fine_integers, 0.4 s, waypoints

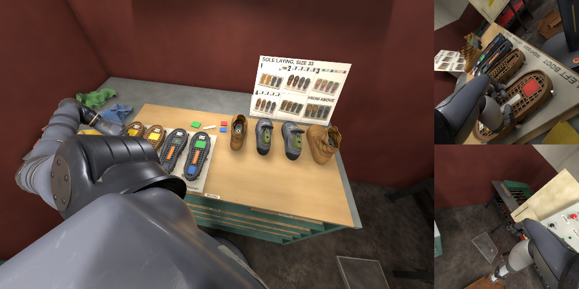R 422 -421 364, 0 0 -100, 91 -42 0, 96, tips 15 -12 123, 21 106 124, 4 106 125, -13 107 122, -28 104 102. L 117 669 52, 12 3 -99, -51 86 -4, 7, tips 17 -31 107, 18 -62 108, 6 -43 68, -10 -41 60, -22 -40 54. Base. Head 45 53. Camera 103 52 643, 42 42 -80, 70 -71 0
42245,-42125,36388,26495,16837,2,9600,1497,-1199,12308,2111,10566,12424,396,10619,12530,-1253,10669,12162,-2814,10436,10223,11732,66949,5217,-8021,29112,-100,678,1749,-3088,10695,1775,-6209,10830,641,-4322,6845,-972,-4148,5965,-2185,-4018,5412,0,0,0,7802,9324

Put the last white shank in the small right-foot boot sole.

42242,-42125,36392,26496,16837,4,9600,1493,-1193,12310,2113,10562,12425,393,10616,12531,-1256,10666,12164,-2816,10434,10224,11780,66884,6447,-7913,29147,-106,686,1750,-3115,10683,1777,-6180,10825,643,-4304,7351,-974,-3947,6432,-2092,-3939,5825,0,-2,-2,7798,9325
